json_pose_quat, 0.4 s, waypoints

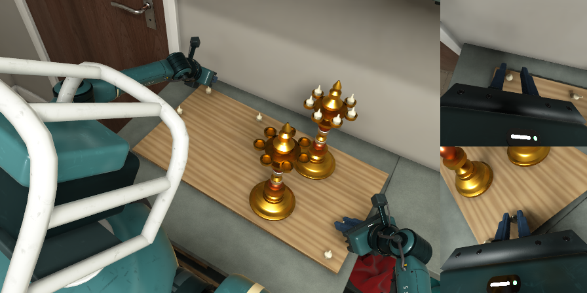R 504 -281 48, 35 62 -70, 87 -49 0, 16. L 752 281 80, 71 0 -70, 0 -100 0, 31. Base. Camera -52 -268 927, 53 33 -78, 53 -85 0
{"right": {"position": [0.504, -0.281, 0.048], "rotation": [0.194, -0.798, -0.463, -0.332], "gripper": 0.016}, "left": {"position": [0.752, 0.281, 0.080], "rotation": [0.001, 0.923, 0.002, 0.385], "gripper": 0.031}, "base": [0.000, 0.000, 0.000]}

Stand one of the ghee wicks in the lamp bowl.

{"right": {"position": [0.502, -0.228, 0.190], "rotation": [0.194, -0.798, -0.464, -0.331], "gripper": 0.007}}
